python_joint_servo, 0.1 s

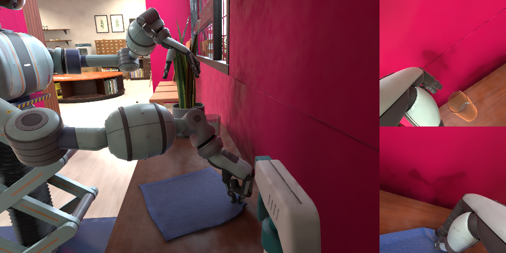R joints 63 30 -58 57 -149 64 -128, 746 -331 618, 3 -1 -100, 90 -43 3, 0, tips 15 37 125, 17 53 126, 6 44 68, -10 41 60. L joints 86 20 -61 91 50 -100 57, 624 58 886, 0 0 -100, -100 0 0, 96, tips 15 12 123, 21 -106 124, 4 -106 125, -13 -107 122. Torso joints 164. Camera 616 -838 974, 3 95 -31, 100 -5 -4
right.servo_j([1.097, 0.528, -1.010, 0.998, -2.594, 1.122, -2.233])
right.gripper.move(0.000)
right.move_thumb(0.015, 0.037, 0.125)
right.move_index(0.017, 0.053, 0.126)
right.move_middle(0.006, 0.044, 0.068)
right.move_ring(-0.010, 0.041, 0.060)
left.servo_j([1.497, 0.350, -1.065, 1.580, 0.881, -1.738, 0.990])
left.gripper.move(0.096)
left.move_thumb(0.015, 0.012, 0.123)
left.move_index(0.021, -0.106, 0.124)
left.move_middle(0.004, -0.106, 0.125)
left.move_ring(-0.013, -0.107, 0.122)
torso.move(0.164)

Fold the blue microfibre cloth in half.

right.servo_j([1.108, 0.545, -1.012, 1.061, -2.590, 1.175, -2.213])
right.move_thumb(0.016, 0.058, 0.117)
right.move_index(0.020, 0.032, 0.117)
right.move_middle(0.006, 0.044, 0.065)
right.move_ring(-0.010, 0.042, 0.057)
left.servo_j([1.497, 0.351, -1.065, 1.582, 0.882, -1.739, 0.991])
